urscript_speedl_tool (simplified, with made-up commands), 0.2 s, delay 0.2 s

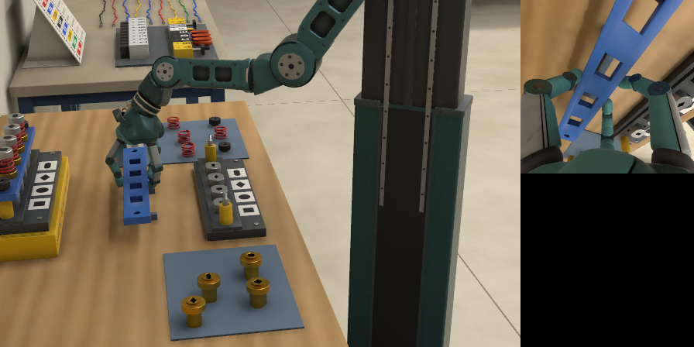R -258 721 1638, 0 100 0, 99 0 15, 52, tips 0 -49 153, 23 13 150, -23 13 150. Base. Camera 1627, -1 40 92, 100 1 0

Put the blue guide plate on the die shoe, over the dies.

speedl(in_tool([0.000, 0.208, -0.078, 0.00, 0.00, 0.00]), a=5)
rq_move(195)
set_thumb([0.000, 0.000, 0.000])
set_index([0.000, 0.000, 0.000])
set_middle([0.000, 0.000, 0.000])
set_base([0.000, 0.000, 0.00])
